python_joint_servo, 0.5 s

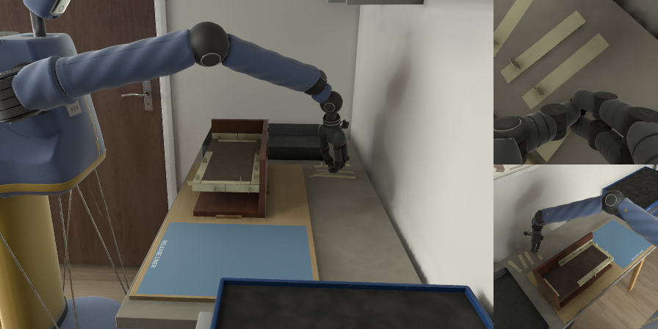R joints 107 -3 -134 56 -39 37 -146, 1024 146 63, 11 26 -96, 66 -74 -13, 0, tips 0 -7 176, 15 6 178, -15 4 177. Torso joints 609. Base. Camera 815 -1462 649, -6 94 -34, 100 7 0
arm.servo_j([1.868, -0.050, -2.331, 0.976, -0.685, 0.651, -2.540])
arm.gripper.move(0.000)
arm.move_thumb(0.000, -0.007, 0.176)
arm.move_index(0.015, 0.006, 0.178)
arm.move_middle(-0.015, 0.004, 0.177)
torso.move(0.609)
base.move(0.000, 0.000, 0.000)

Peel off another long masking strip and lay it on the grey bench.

arm.servo_j([1.834, -0.063, -2.347, 0.950, -0.699, 0.742, -2.552])
arm.move_thumb(0.000, -0.004, 0.175)
arm.move_index(0.015, 0.004, 0.177)
arm.move_middle(-0.015, 0.003, 0.177)
